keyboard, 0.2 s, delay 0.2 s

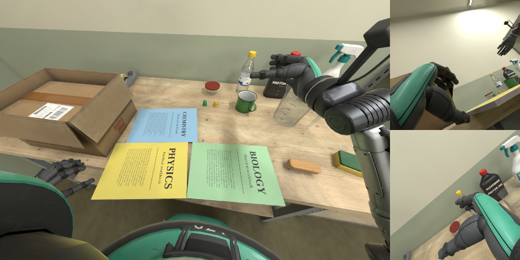R 192 166 360, -70 22 68, 69 -4 72, 96, tips 15 -12 123, 21 106 124, 4 106 125, -13 107 122, -28 104 102. L -356 400 155, 67 22 70, -14 97 -17, 63, tips 15 3 124, 21 -75 125, 4 -76 125, -13 -76 122, -28 -79 109. Camera 454, -1 77 64, 100 1 0

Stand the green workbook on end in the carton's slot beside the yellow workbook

L> d12 f15 w2 x12 thumb 0 9 0 index 0 -4 1 middle 0 -1 1
